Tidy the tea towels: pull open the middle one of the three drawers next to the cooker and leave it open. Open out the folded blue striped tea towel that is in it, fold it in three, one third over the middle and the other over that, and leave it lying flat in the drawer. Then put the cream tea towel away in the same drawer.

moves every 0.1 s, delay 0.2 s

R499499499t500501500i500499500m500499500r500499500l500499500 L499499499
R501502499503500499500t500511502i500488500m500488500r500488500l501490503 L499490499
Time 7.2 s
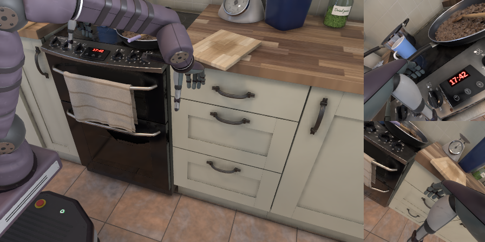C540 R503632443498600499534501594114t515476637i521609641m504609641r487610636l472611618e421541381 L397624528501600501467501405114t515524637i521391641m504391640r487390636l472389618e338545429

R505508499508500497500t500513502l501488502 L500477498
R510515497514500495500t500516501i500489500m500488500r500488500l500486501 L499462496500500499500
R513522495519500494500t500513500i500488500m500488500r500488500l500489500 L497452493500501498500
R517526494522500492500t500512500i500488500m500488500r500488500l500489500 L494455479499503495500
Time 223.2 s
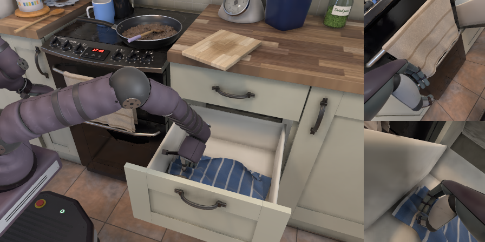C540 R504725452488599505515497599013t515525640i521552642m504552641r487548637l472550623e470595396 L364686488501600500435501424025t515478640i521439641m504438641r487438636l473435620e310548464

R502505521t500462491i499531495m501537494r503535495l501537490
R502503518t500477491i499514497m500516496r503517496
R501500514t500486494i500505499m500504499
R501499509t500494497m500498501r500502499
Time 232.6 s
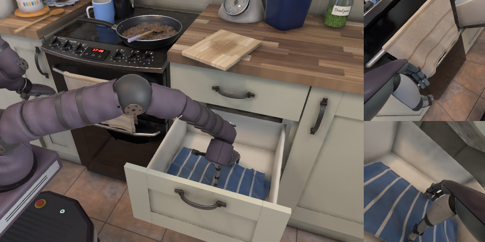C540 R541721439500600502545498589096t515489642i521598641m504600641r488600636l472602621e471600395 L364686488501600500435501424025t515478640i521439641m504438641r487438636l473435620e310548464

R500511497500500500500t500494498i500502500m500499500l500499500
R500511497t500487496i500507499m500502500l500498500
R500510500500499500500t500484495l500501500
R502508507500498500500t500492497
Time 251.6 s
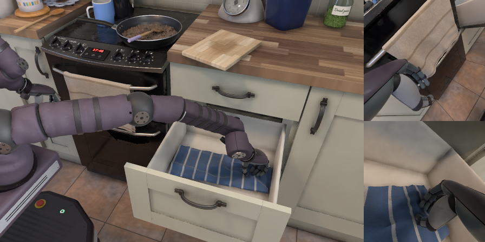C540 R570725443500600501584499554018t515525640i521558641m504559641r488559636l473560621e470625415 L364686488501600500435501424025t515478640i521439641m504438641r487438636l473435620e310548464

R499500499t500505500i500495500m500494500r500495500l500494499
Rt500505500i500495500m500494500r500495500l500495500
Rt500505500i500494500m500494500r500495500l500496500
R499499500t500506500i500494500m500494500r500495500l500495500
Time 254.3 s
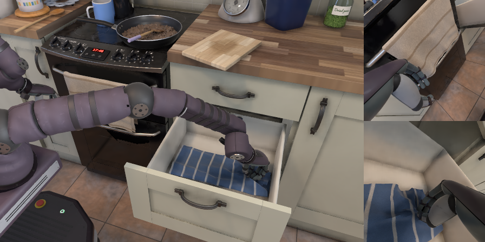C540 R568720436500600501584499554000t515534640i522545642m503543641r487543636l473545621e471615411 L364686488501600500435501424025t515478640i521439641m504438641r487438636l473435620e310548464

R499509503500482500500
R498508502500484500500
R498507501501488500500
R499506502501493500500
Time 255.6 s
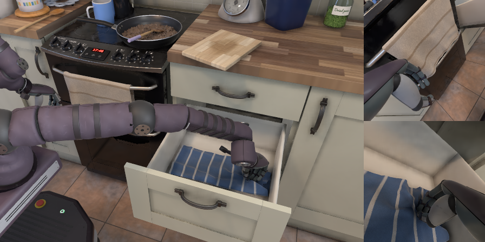C540 R568725438499600501569500572000t515535640i522546642m503545641r487546637l472548622e472626406 L364686488501600500435501424025t515478640i521439641m504438641r487438636l473435620e310548464

R501501508t500455498i498533499m501538498r502523498l502524497
R501502508t500467494i497522496m501517497r503512498l503510497
R502501509t500479494m500503499r502508499
R502499509i500508499
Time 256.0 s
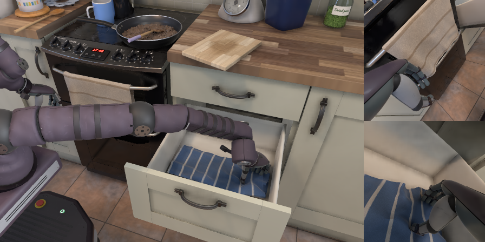C540 R569726440499600501569500572082t515493640i521586641m504593640r486586637l472592622e471629408 L364686488501600500435501424025t515478640i521439641m504438641r487438636l473435620e310548464

R502498507t500501500i501497501m500498501l500501500
R500499505t500510504i501495502
Rt500512504
Rt500509502
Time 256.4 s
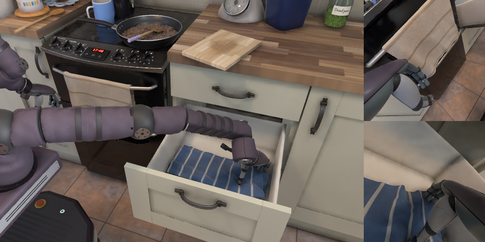C540 R569726442499600501569500572101t515479635i520597639m504592640r488592636l473595621e471632409 L364686488501600500435501424025t515478640i521439641m504438641r487438636l473435620e310548464

Rt500506501
R499500500t500504501i500499500
Rt500503501
Rt500503500
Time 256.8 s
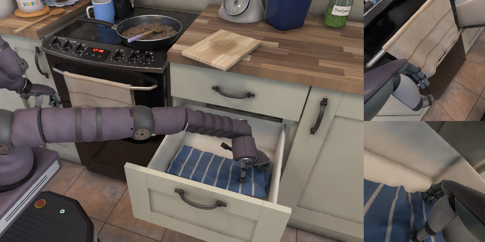C540 R570726443499600501569500572087t515491639i521593641m504592640r488593636l473595621e471633409 L364686488501600500435501424025t515478640i521439641m504438641r487438636l473435620e310548464

Rt500504500
R498494499
R497485499
R494474498
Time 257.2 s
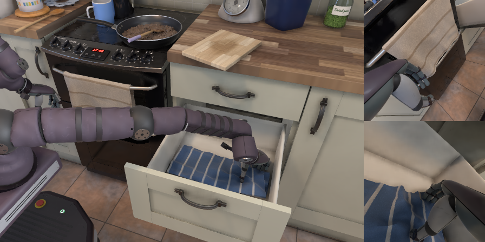C540 R569726443499600501569500572084t515493640i521592641m504592641r488593636l473595621e471633409 L364686488501600500435501424025t515478640i521439641m504438641r487438636l473435620e310548464

R489463497t500499500
R485460496t500498500
R484461496t500498500
R486469496
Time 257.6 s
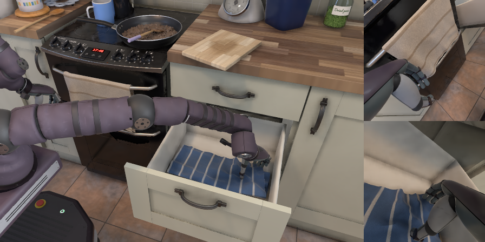C540 R567717442499600501569499572084t515493640i521592641m504592641r488593636l473595621e472617408 L364686488501600500435501424025t515478640i521439641m504438641r487438636l473435620e310548464

R491480497
hold
hold
hold
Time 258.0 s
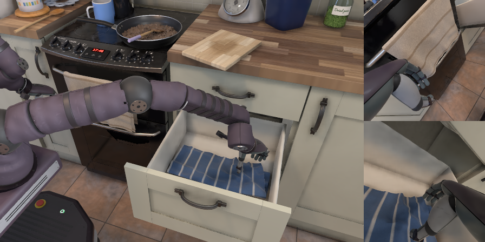C540 R564710442499600501569499572085t515492640i521592641m504592641r488593636l473595621e471606407 L364686488501600500435501424025t515478640i521439641m504438641r487438636l473435620e310548464

hold
hold
R491485499503500503500t500512500i500489500m500488500r500488500l500489500
R482472498506500506500
R473457496509500509500t500511500i500488500m500488500r500488500l500489500
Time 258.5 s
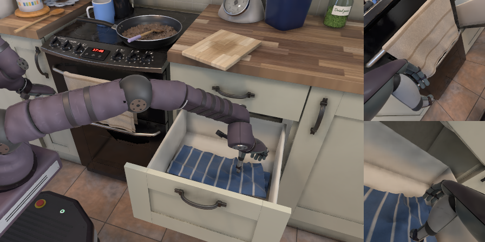C540 R563709442499600502569500572078t515495640i521589641m504588641r488589636l473592621e470605407 L364686488501600500435501424025t515478640i521439641m504438641r487438636l473435620e310548464

R466449496511500512500t500509500i500488500m500488500r500488500l500489500
R463443497513500513500t500508500i500488500m500488500r500488500l500489500
R460439498514500514500t500506500i500489500m500489500r500489500l500489500
R459438497514500515500t500505500m500495500r500495500l500495500
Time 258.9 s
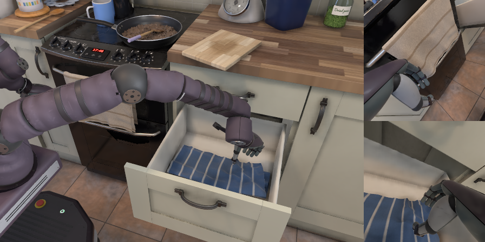C540 R554695441488599512570499572046t515510640i521571641m504571641r488571636l473576621e468591400 L364686488501600500435501424025t515478640i521439641m504438641r487438636l473435620e310548464

R457440498515500516500t500506500m500497500r500497500l500495500
R455444499515500516500t500501500m500499500
R453449501516500517500t500505499i500495498m500497499l500498500
R450457505516500518500t500503500i500499500m500499500
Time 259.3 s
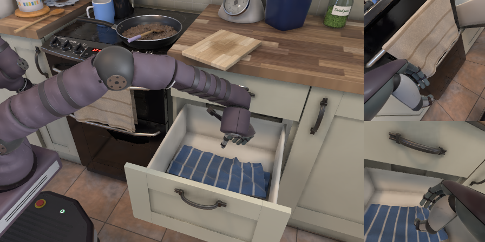C540 R540677441473592527570499571034t515516640i521565641m504565641r488565636l473568621e462577392 L364686488501600500435501424025t515478640i521439641m504438641r487438636l473435620e310548464

R446466509517500518500t500508499i500497499m500498499
R443475514517500518500t500501500i500502500m500501500
R442480516518500518500i500502500
R441482517518500519500
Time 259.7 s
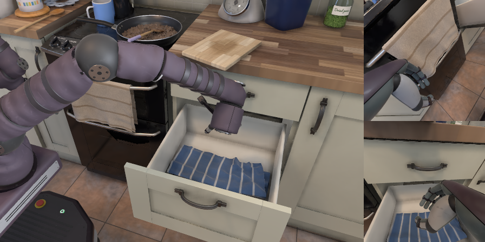C540 R526666444459582540570500571026t515522639i521562640m504563640r488565636l473568621e458571387 L364686488501600500435501424025t515478640i521439641m504438641r487438636l473435620e310548464

R440483516518500519500
R438486517517500518500
R436491519517500517500
R436500524515500516500
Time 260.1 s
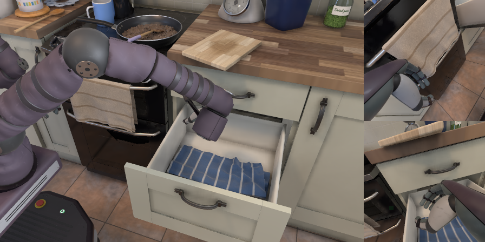C540 R504659451444561556570500571030t515520639i521564640m504564640r488565636l473568621e454565382 L364686488501600500435501424025t515478640i521439641m504438641r487438636l473435620e310548464

R437508528513501514500
R440517532511500511500
R444523533508500509500
R449526534506500507500
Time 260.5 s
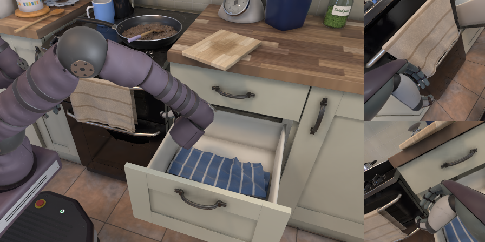C540 R484660459436543564571501571030t515520639i521564640m504564640r488565636l473568621e454565381 L364686488501600500435501424025t515478640i521439641m504438641r487438636l473435620e310548464

R454525533505500505500
R459522531
R463519528502500502500
R468518526
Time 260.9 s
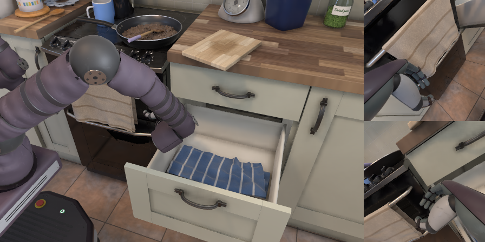C540 R469667470433535566571501571030t515520639i521564640m504564640r488565636l473568621e458571383 L364686488501600500435501424025t515478640i521439641m504438641r487438636l473435620e310548464

R472515523
R481510517
hold
hold
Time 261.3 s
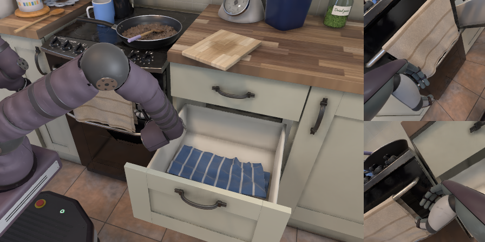C540 R461672478433534566571501571030t515520639i521564640m504564640r488565636l473568621e461575386 L364686488501600500435501424025t515478640i521439641m504438641r487438636l473435620e310548464

hold
hold
R491503506
R484507512
R478509517
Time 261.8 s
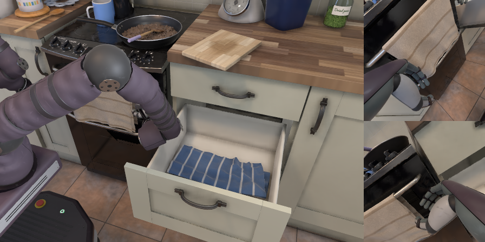C540 R460673479433534566571501571030t515520639i521564640m504564640r488565636l473568621e462576386 L364686488501600500435501424025t515478640i521439641m504438641r487438636l473435620e310548464

R476509518
R476506516
R477505513
R478503511
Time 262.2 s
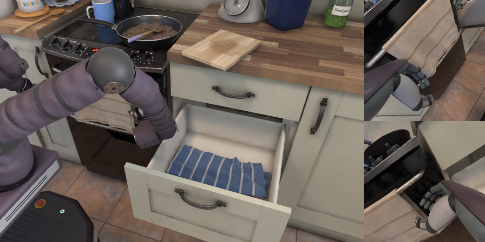C540 R453676484433534566571501571030t515520639i521564640m504564640r488565636l473568621e464579388 L364686488501600500435501424025t515478640i521439641m504438641r487438636l473435620e310548464

R478501510
R478500509
R479500508
R484500506
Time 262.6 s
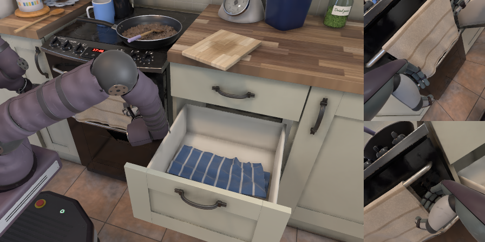C540 R447677487433534566571501571030t515520639i521564640m504564640r488565636l473568621e465581390 L364686488501600500435501424025t515478640i521439641m504438641r487438636l473435620e310548464

hold
hold
hold
hold
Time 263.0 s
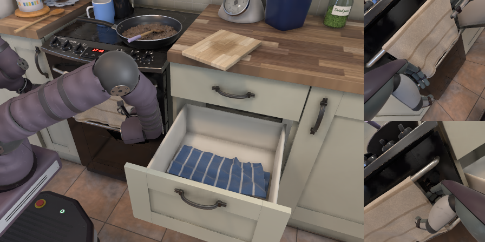C540 R442677489433534566571501571030t515520639i521564640m504564640r488565636l473568621e465582391 L364686488501600500435501424025t515478640i521439641m504438641r487438636l473435620e310548464

Rt500503500i500497500m500497500r500496500l500496500
Rt500504500i500496500m500496500r500495500l500495500
Rt500504500i500496500m500496500r500494500l500494500
Rt500504500i500496500m500496500r500494500l500494500
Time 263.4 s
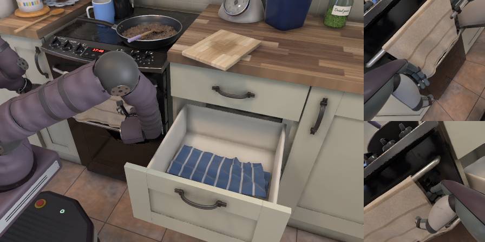C540 R442677489433534566571501571028t515520639i521564640m504563640r488564636l473567621e465582391 L364686488501600500435501424025t515478640i521439641m504438641r487438636l473435620e310548464

Rt500503500i500496500m500496500r500494500l500494500
Rt500503500i500496500m500496500r500494500l500494500
Rt500504500i500496500m500496500r500494500l500494500
Ri500496500m500496500r500494500l500494500
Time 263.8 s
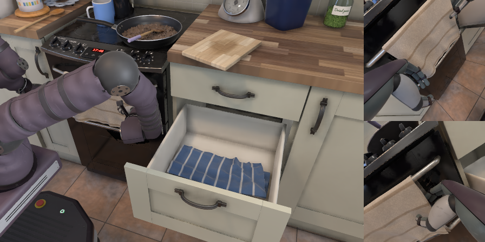C540 R442677489433534566571501571017t515525639i521558640m504558640r488556636l473558621e465582391 L364686488501600500435501424025t515478640i521439641m504438641r487438636l473435620e310548464

Rt500504500i500496500m500496500r500494500l500494500
Rt500504500i500496500m500496500r500494500l500494500
Rt500504500i500496500m500496500r500494499l500494500
Rt499504500i500496500m500495500
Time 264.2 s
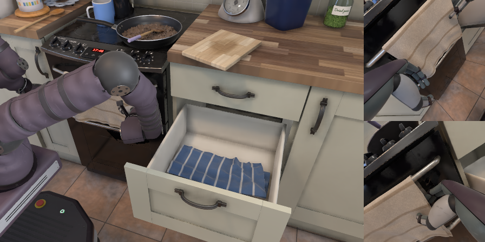C540 R442677489433534566571501571008t515530639i521553640m504552640r488548636l473550621e465582391 L364686488501600500435501424025t515478640i521439641m504438641r487438636l473435620e310548464

Rt499504500i500495500m500495500r500498500
Rt500505500i500495500m500495500
Rt500506500i500494500m500495500
Rt500506498i500497498m500498499
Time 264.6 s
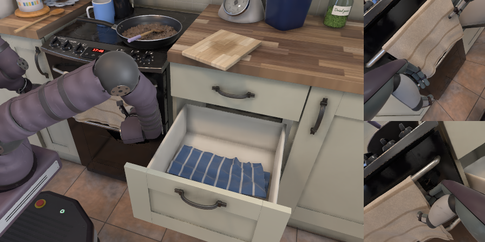C540 R442677489433534566571501571000t515533640i521548641m504547641r487542636l473544621e465582391 L364686488501600500435501424025t515478640i521439641m504438641r487438636l473435620e310548464

Rt501520493i499489494m500494496
Rt503532487i497482491m501490495
Rt504537484i496479490m501489495
hold
